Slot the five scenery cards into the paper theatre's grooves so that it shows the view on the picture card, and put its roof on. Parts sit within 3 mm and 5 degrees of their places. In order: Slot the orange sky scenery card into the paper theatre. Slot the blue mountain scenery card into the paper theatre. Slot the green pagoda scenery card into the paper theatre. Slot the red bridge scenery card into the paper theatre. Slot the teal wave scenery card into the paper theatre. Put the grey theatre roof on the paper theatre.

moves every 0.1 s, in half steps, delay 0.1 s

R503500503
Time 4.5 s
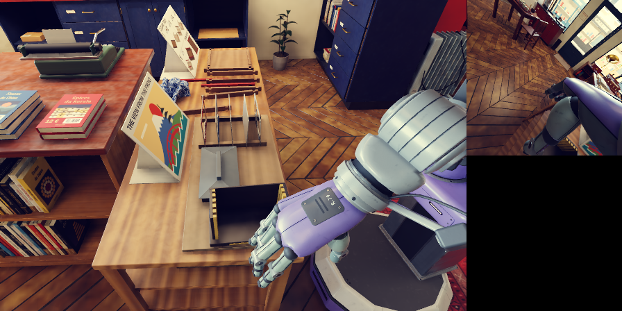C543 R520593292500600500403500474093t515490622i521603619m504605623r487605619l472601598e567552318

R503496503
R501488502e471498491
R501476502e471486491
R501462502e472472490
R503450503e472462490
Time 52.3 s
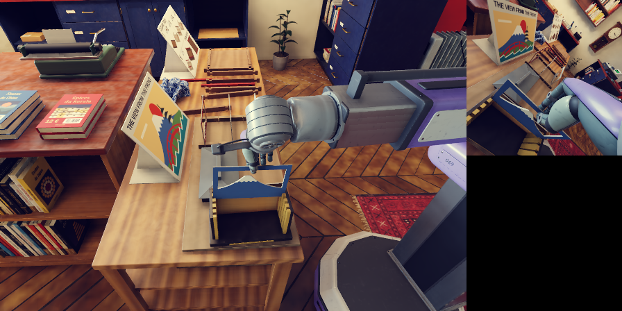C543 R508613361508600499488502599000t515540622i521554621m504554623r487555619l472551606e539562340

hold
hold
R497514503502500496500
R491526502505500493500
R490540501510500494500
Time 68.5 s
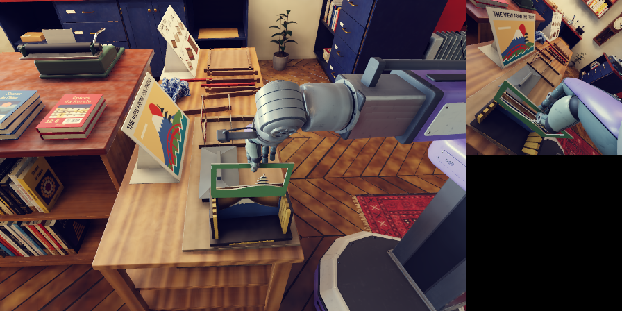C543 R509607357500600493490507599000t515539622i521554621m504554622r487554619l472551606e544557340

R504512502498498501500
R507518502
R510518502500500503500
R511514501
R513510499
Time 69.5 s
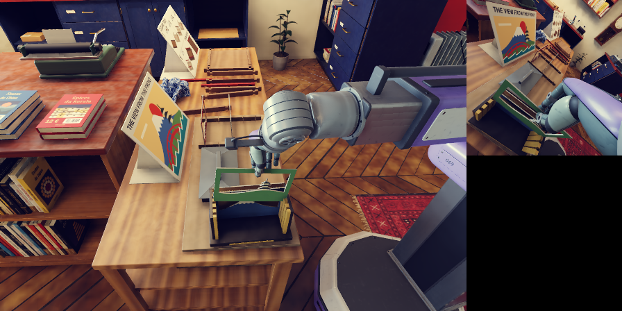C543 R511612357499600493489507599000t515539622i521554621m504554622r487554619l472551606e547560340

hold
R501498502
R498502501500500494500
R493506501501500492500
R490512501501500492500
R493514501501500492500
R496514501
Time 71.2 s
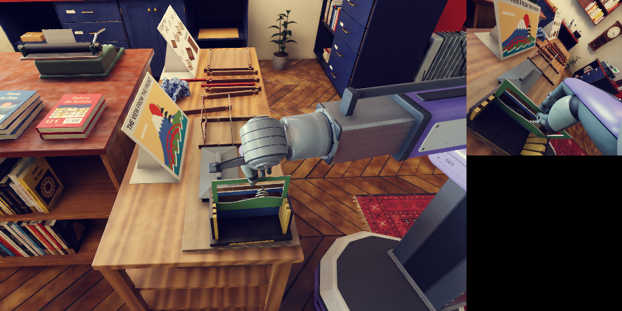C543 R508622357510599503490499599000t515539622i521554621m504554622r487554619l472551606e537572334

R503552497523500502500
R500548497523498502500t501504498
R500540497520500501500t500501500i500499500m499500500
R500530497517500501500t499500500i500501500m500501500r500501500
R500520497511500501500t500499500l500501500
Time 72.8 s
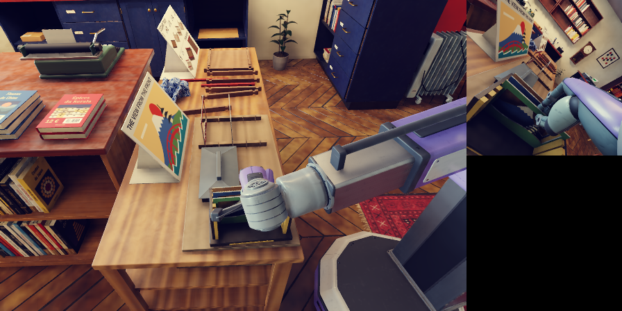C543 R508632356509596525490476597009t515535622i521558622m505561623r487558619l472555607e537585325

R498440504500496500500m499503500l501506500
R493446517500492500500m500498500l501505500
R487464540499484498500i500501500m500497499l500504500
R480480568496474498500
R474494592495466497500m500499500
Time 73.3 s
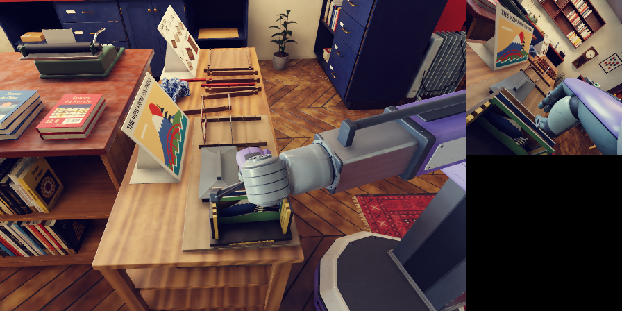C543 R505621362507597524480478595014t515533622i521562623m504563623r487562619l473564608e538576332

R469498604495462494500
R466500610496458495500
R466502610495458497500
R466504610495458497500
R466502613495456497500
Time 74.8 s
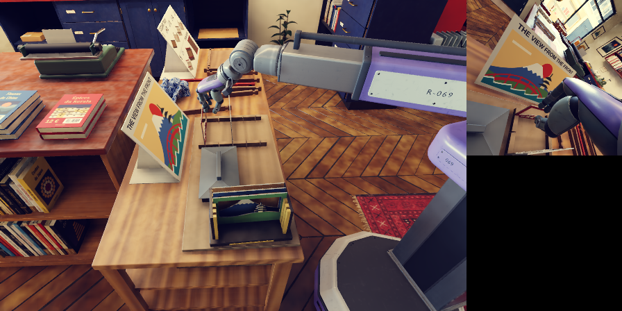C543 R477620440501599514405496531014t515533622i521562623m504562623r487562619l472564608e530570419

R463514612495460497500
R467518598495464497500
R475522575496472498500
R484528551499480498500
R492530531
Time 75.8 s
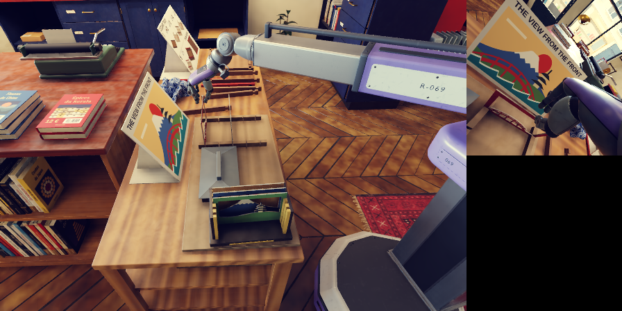C543 R468629463501599511400500502014t515533622i521562623m504562623r487562619l472564608e520576448

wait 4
R503500497
hold
hold
hold
R502506499
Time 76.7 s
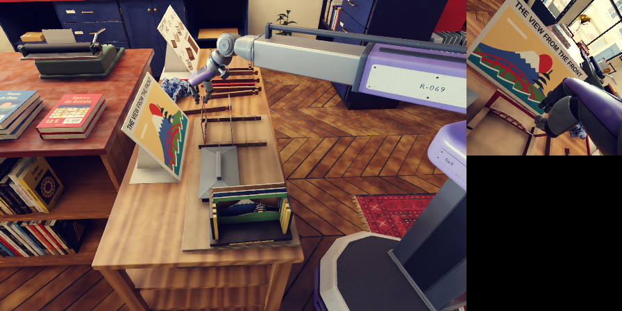C543 R468629463501599511400500503014t515533622i521562623m504562623r487562619l472564608e521576448

R502512499
R503524497
R504534499
R503538500
R503534500
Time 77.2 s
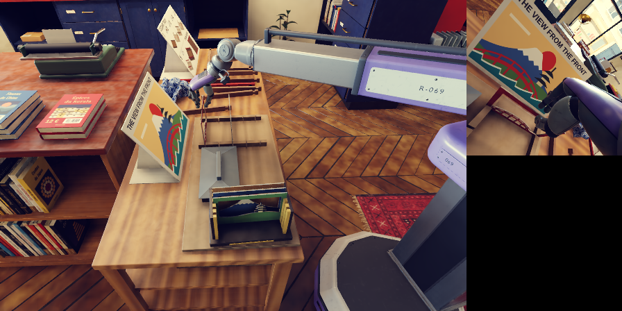C543 R468635463501599511400500502014t515533622i521562623m504562623r487562619l472564608e521581448

R502522499
R502512499
hold
hold
Rt500502500i500498500m500498500r500498500l500498500
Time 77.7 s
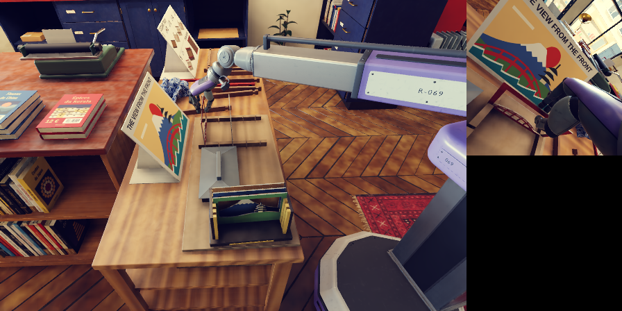C543 R468638463501599511400500502014t515533622i521562623m504562623r487562619l472564608e520584448

Rt500506500i500495499m500494500r500495500l500495500
Ri500495499r500495500l500494500
Rt500505500i500495499m500494500r500495500l500494499
Rt500505500i500495499m500494500r500495500l500494499
Rt500505500i500495499r500495500
Rt500504498i500499500m500499499r500497500l500496499
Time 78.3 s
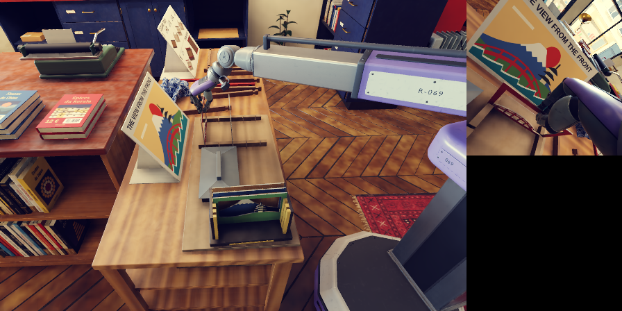C543 R468638463501599511400500502001t515539623i521554621m504554624r487555620l472555607e520584448

Rt501509495i500498499m500499498
Rt502513494i499497499m500498498r501497499
Rm500497498r501496499
Ri500496498m500496498r501496498l500499500
hold
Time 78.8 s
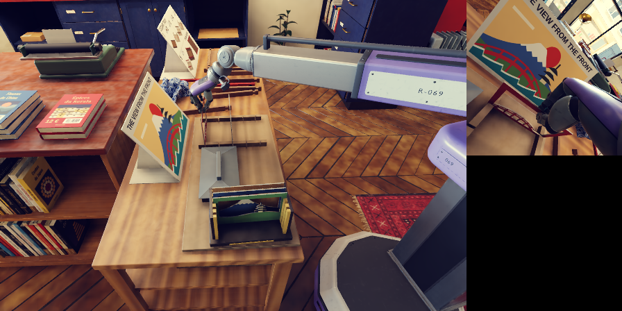C543 R468638463501599511400500502000t515540622i521553620m504554623r487555620l472552606e520584448

Ri500496499
hold
Rr500497499
hold
R503496500t501510496i500498499m501497499
R503492500t501509496m501498499
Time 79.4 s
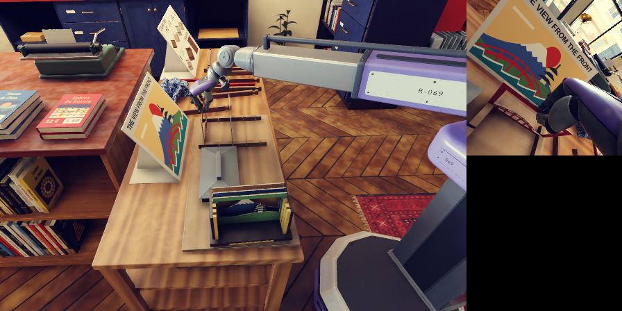C543 R468638463501599511400500502000t515540622i521553620m504554623r487555620l472551606e520584448

R503480500t501508497i500499499
R503466500t501507497
R503450500m500498500
R501440502t500506498
R500426500m500499500
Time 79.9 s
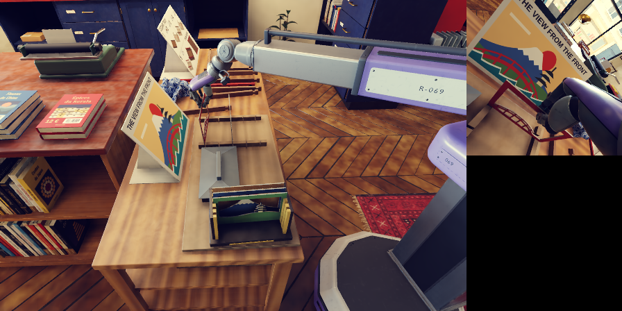C543 R468631463500599511400500502000t515540622i521554621m504554623r487553619l472551606e521576448

R502412499
R503408497r501500500
R504414499
R506432500
R504450499r499500500
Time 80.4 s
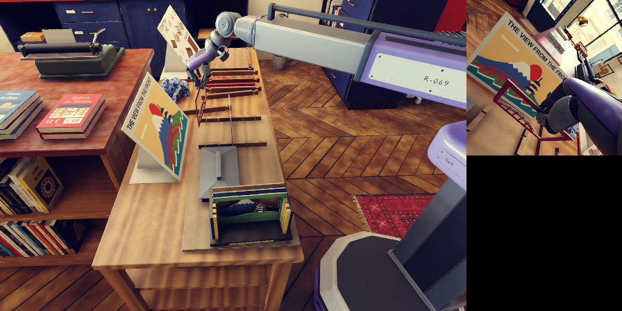C543 R468610463500599511400500503000t515540622i521554621m504554623r488553619l472551606e521559448

R503472497
R502486499
hold
hold
hold
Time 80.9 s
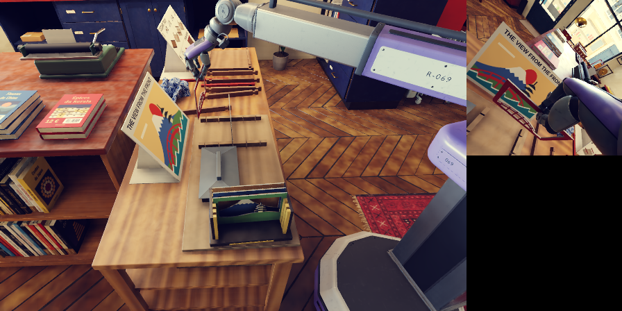C543 R468605463501599511400500503000t515540622i521554621m504554623r487553619l472551606e521556448

R506498489498502501500
R511496477498508501500
R517494456498516501500
R524492434498524501500
R534492409498532501500
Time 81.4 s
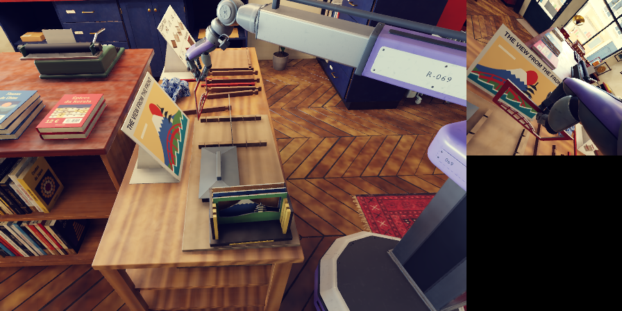C543 R470605457501600510400500510000t515540622i521554621m504554623r487553619l472551606e524555439

R546490391498538501500
R547490384498542501500
R545488384498544501500
R542488387497544503500
R542488387497542503500
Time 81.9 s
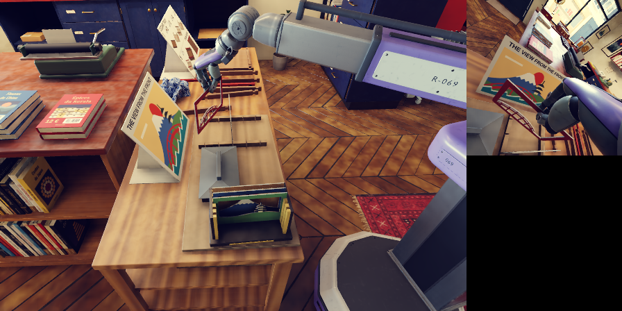C543 R480602431502600508409498542000t515540622i521554621m504554623r487553619l472551606e534554408

R544492387497542500500
R543494385497542500500t501505498r501499500
R542492387497544500500
R540490385498544501500
R540488382498544501500
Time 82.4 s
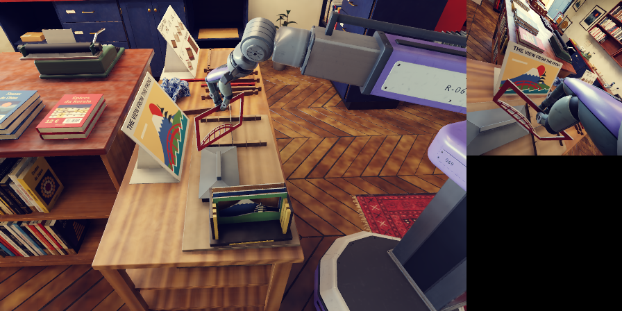C543 R491600404502600505430498571000t516539622i521554621m504554623r488553620l472551606e541552378

R543488380496542501500
R545490378496542501500
R546492380496542501500
R542494387497542500500
R537496393496540498500
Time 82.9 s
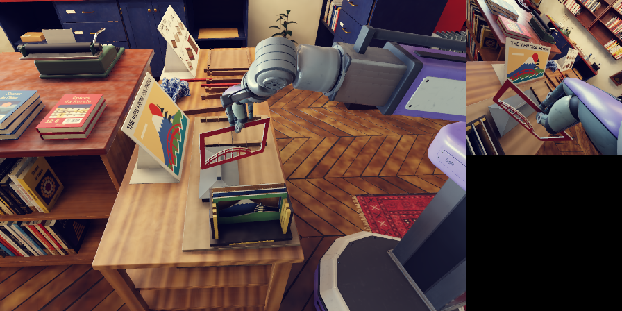C543 R501597375500600503459498591000t516539622i521554621m504554623r488553620l472551606e545550351

R532498406496536498500
R528500420496530498500
R521506436497522500500
R516514451497516500500
R509516474499510498500t500504499r500499499
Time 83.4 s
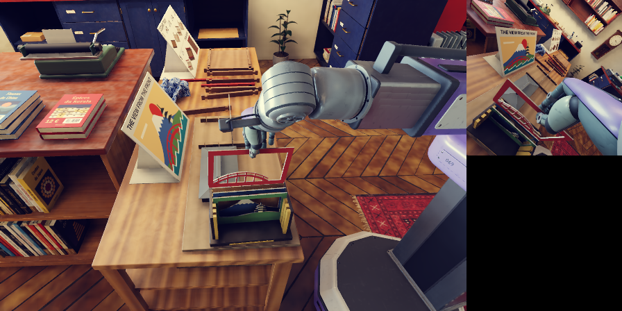C543 R508598355500600501483499599000t516539622i521554621m504554623r488553620l472551606e545551334

R505516488
R502514499
R501512502t500506499i500496499
R500510503499500498500
R501508502
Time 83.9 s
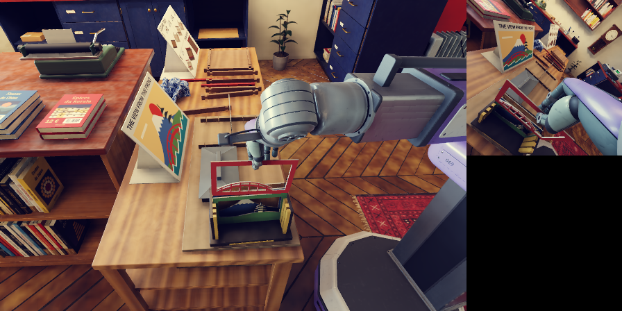C543 R509601353500600501487499599000t515539622i521554621m504554623r488552619l472551606e544553333

R501508502
R503506503
R503504503
hold
R504502502
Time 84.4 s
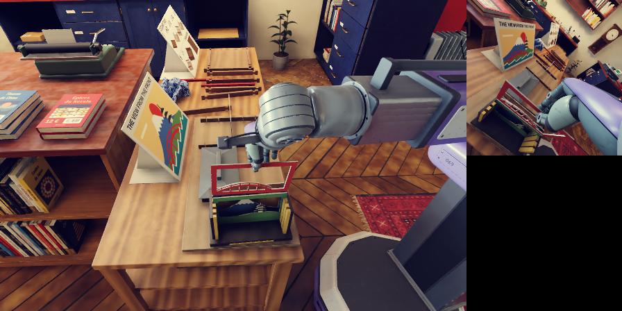C543 R509602353501600500487500599000t515539623i522553621m504554623r488553619l472551606e544554333

hold
R501502502
R501502502
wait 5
R501500504
hold
Rt500507497i499497499r499500500l500499500
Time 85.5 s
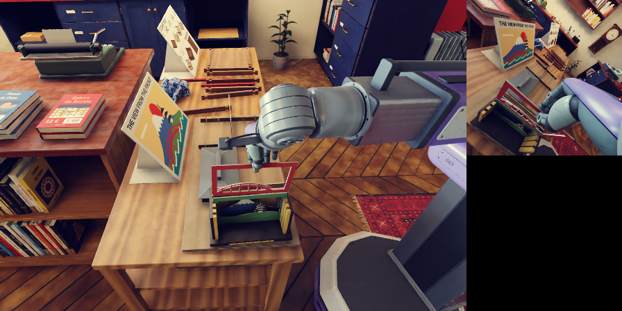C543 R509603353501600500487500599000t515539623i522553621m504554623r488553619l472551606e544554333

hold
hold
hold
R501500502496500501500
R500500503493500501500
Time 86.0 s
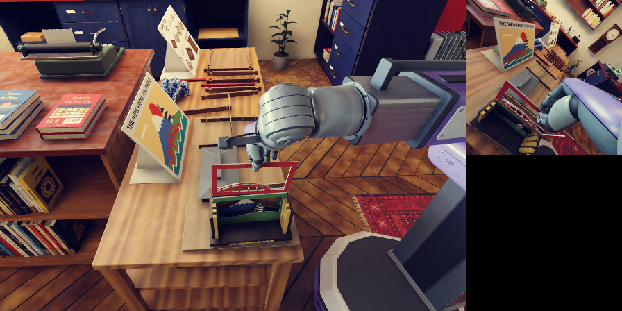C543 R509603353501600500487500599000t515540622i521554621m504554623r487553619l472550606e544554333

R501500504489500502500
R501502504486500502500
R500502503484500503500
R500502503487500503500
R500508503
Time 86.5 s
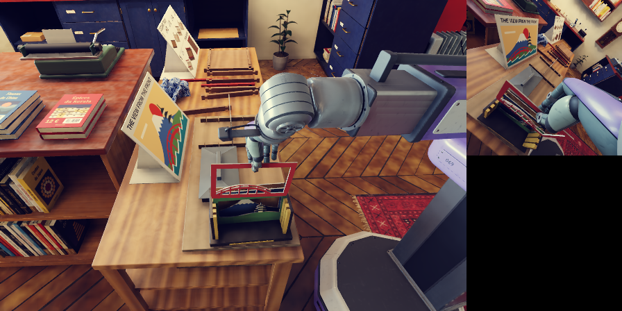C543 R509603353499599490487510599000t515540622i521554621m504554623r487553619l472550606e545552338

R501516504497500500500t500506498r501499500
R501518502
R501512502
R501508502
R501506502
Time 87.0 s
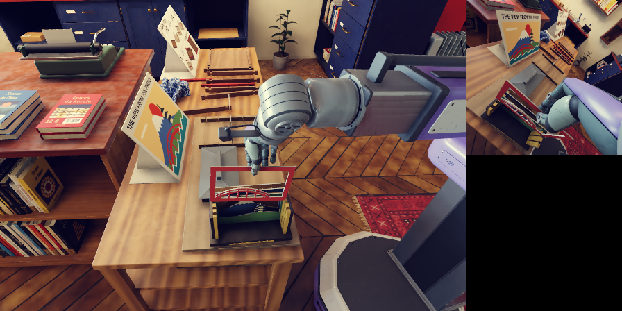C543 R508606353499599488487512598000t515540622i521554621m504554623r488553619l472550606e544554339

hold
hold
hold
R503504500
R503508500502500499500
R503516500
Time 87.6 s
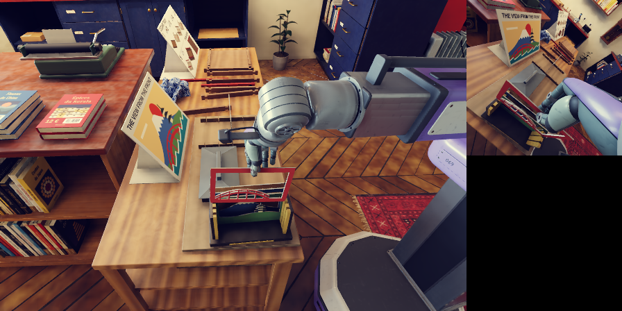C543 R508607353500599488487512598000t515540622i521554621m504554623r488553619l472550606e544555338

R504520502
R508518501
R513512499500500503500
R513508499
R510508502
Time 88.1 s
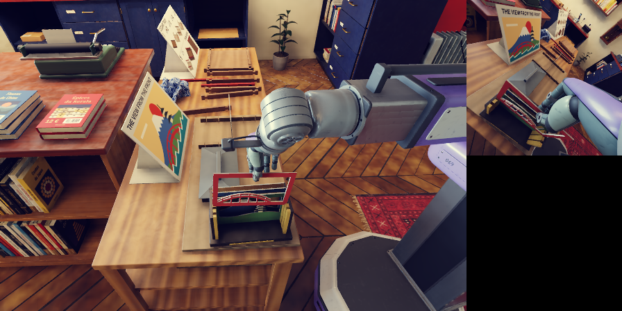C543 R510610353499599489487511598000t515540622i521554621m504554623r488553619l472550606e546559338

R505506503
R504504502
hold
hold
hold
R502500506
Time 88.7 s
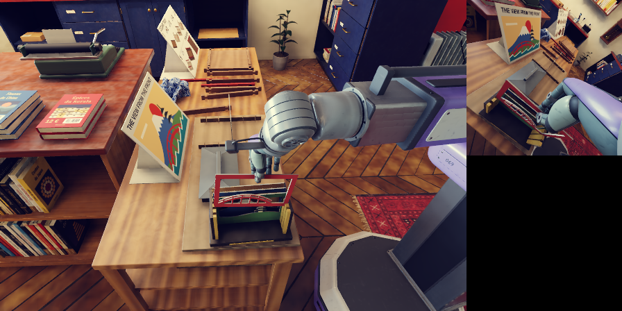C543 R511611353499599488487511598000t515540622i521554621m504554623r488553619l472550606e547559338

R502500506499500498500
R500502506497500497500
R497506503498500494500r500498499
R494510502499500493500
R493512501502500493500
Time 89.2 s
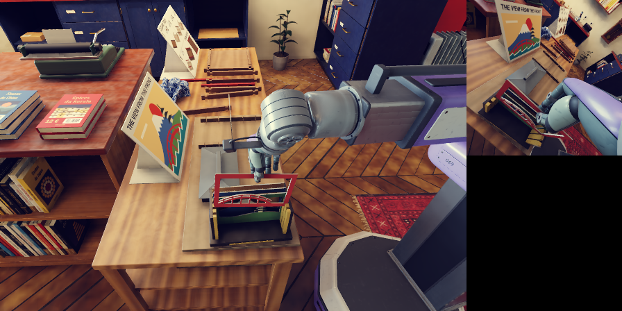C543 R510612353502599487487513598000t515540622i521554621m504554623r488552619l472550606e545559339

R493512501502500493500
R494510500
hold
hold
hold
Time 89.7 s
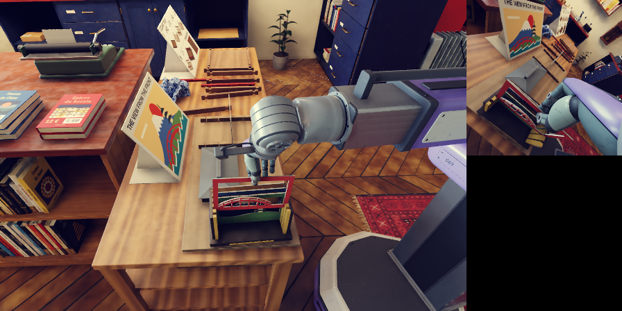C543 R509614353505599488487512598000t515539622i521554621m504554623r488552619l472550606e542561338

R498512501505500496500
R494522500509500492500
R493536498516498494500
R495544497521498497500
R499552496524500500500
R502556496525500502500
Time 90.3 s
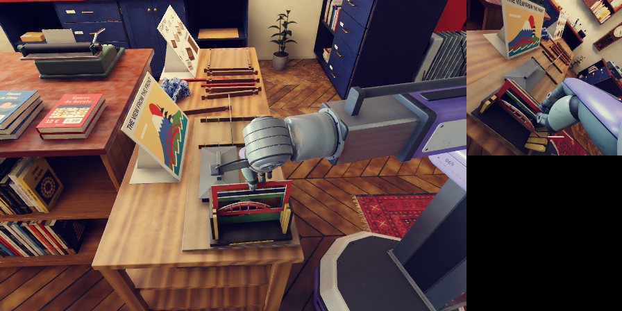C543 R508621353509600500487501599000t515539622i521554621m504554623r488552619l472550606e538570332

R503556497525500502500
R502552499525500502500t499505498i500498499r500499500
R502544499523500502500t500502499i500499500
R502534496518500503500t501500500i500501500m500501500r500500499
R505524496513500502500t501500500r500500499l500501500
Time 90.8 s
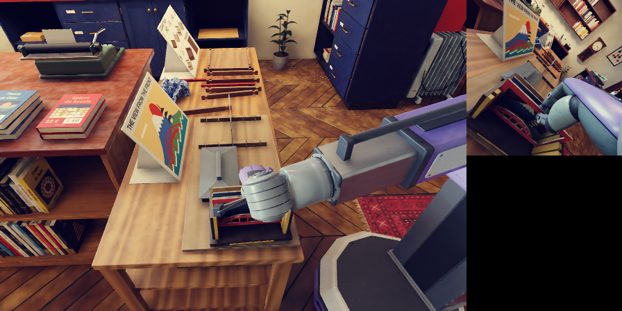C543 R508633353508598520487481597000t515538623i521554621m504554623r487553620l472550606e539585324

R505514496t500499500i500501500m500502500r500501500l500502500
R503508500503500500500i500501500m500503500r500501500
Rt500497500i500503501m500505501r500503500l500503501
R501504502i500503501m500506501r500503500l500503501
Rm500507502l500502501
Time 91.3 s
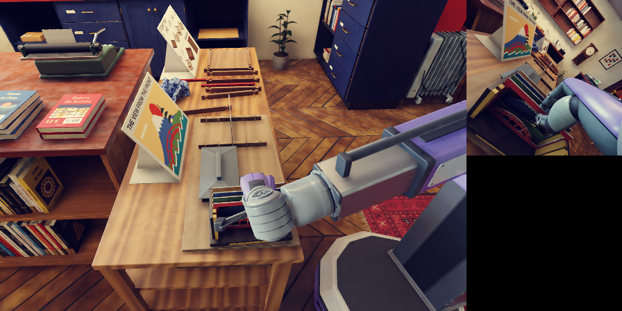C543 R508635352507597525487476596004t515536623i521557622m505554622r487556619l472553607e539588322

Rm500507502
R503498503m500507503
R504488502i500499500m500508503r500499500
R503468500t500498500i500503501m500511503r500504500l500504501
R502448499m500512502r500505500l500507501
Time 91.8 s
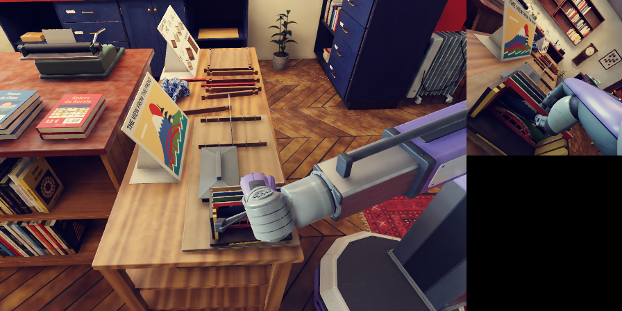C543 R508634352507597525487476596008t515535623i521558622m505558623r487557619l472555607e539586322

R501440504499498498500m499508501l500508501
R500446516499494498500t500499499m499498499l501506500
R497464540499486498500i500501500m500495498l501503500
R496480565497476497500m500495499l500502500
R495492589496468495500
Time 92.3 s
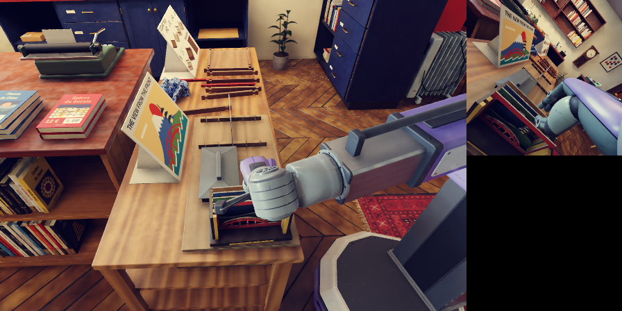C543 R508622356506597524481477596015t515533622i521562623m504564623r487562619l473564608e541576328

R495494603496462495500m500499500
R492496616496458495500
R489496621495458497500
R488498622495458497500
R491502620495458497500
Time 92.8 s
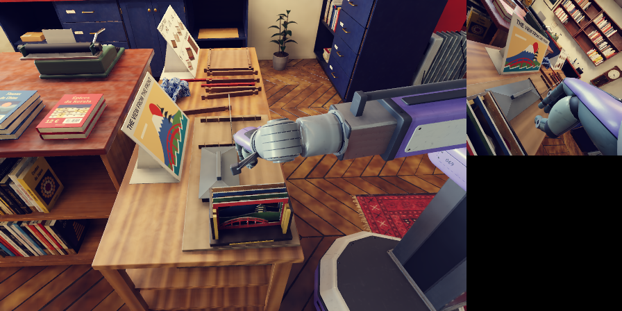C543 R505621381504598521451483585014t515533622i521562623m504562623r487562619l472565608e549574355

R492504621496458495500
R490504623496458495500
R486504624496458495500
R485504625495456497500
R487504625495456497500
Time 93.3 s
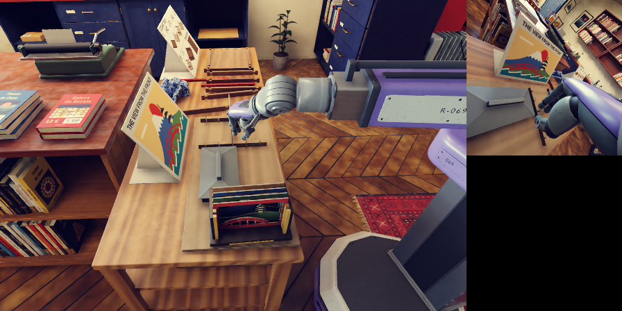C543 R501622410502598518423490564014t515533622i521562623m504562623r487562619l472565608e552573385

R490502623495458497500
R491500620495460497500
R489500618495458497500
R489500618496458495500
R492500621496458495500
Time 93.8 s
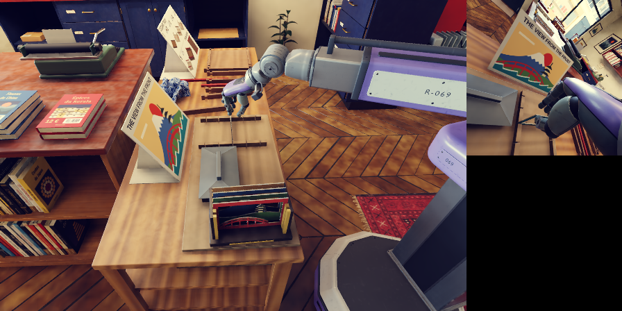C543 R497622438500599514406496533014t515533622i521562623m504562623r487562619l472565608e550571419

R492502616496462495500
R492512600496466498500
R493522578497472497500
R498530552499482498500
R501530528500490500500
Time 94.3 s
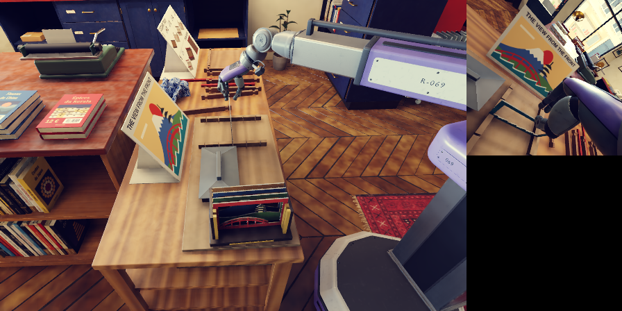C543 R495625462501599511400500505014t515533622i521562623m504562623r487562619l472565608e546573446

R502526511
R503518503
R500508500
R502504499500500500500
hold
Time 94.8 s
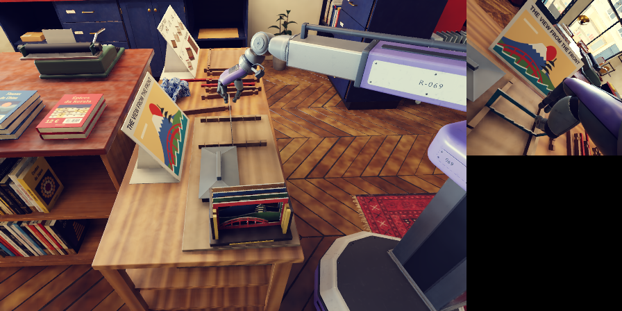C543 R494629464500599511400500502014t515533622i521562623m504562623r487562619l472565608e546577448

R503500500
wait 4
R502500499
R503500497
hold
hold
hold
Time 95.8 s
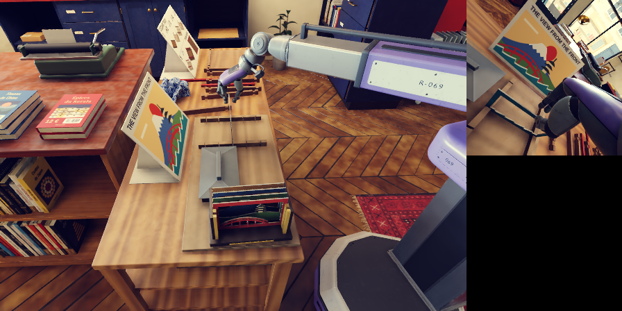C543 R494629464500599511400500502014t515533622i521562623m504562623r487562619l472565608e546577447

R502506499
R502512499
R502524499
R502532499
R502534499
R502530499
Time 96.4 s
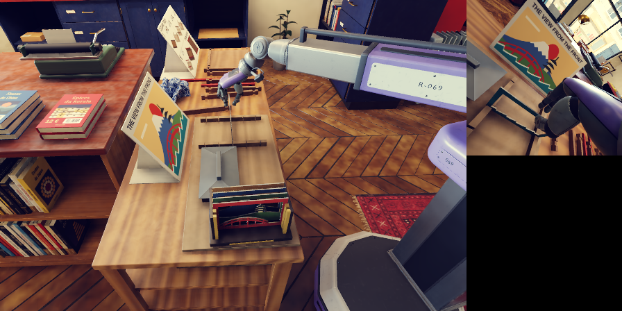C543 R494634464500599510400500502014t515533622i521562623m504562623r487562619l472565608e545581447

R501520502
R501514502
R503508500
hold
hold
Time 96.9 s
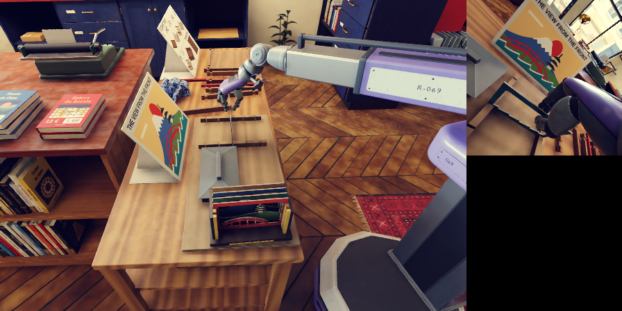C543 R494638464500599510400500502014t515533622i521562623m504562623r487562619l472565608e545584447

Rt500503500i500496499m500496500r500496500l500493500
Rt500504500i500495499m500495500r500495500l500491499
Rt500504500m500495500r500495500
Rt500504500i500500501m500495500r500495500l501495499
Rt500504501i500498500m500495500r500495500l500498500
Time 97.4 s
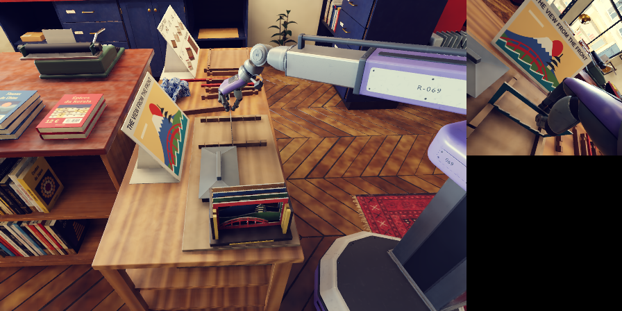C543 R494638464500599511400500502005t515537622i521558622m504556623r487556619l472555607e545584447

Rt500504500i500496499m500495500r500495500
Rt500499500i500495499r500499500l500499500
Rt500503499i500499500m500499499r501498499l500498500
Rt501508497i500499500m500498499r501498499l500497499
Rt501513495i500497499m500498498
